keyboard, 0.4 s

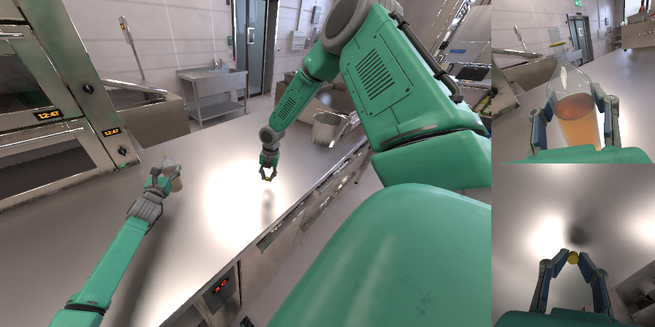R 96 489 537, 0 100 1, 94 1 -34, 18. L -308 420 523, 1 -1 100, 100 0 -1, 56. Base. Camera 1410, 0 61 79, 100 0 0

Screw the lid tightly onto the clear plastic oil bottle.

R> a16 r57 s2 q1 x9 L> x9
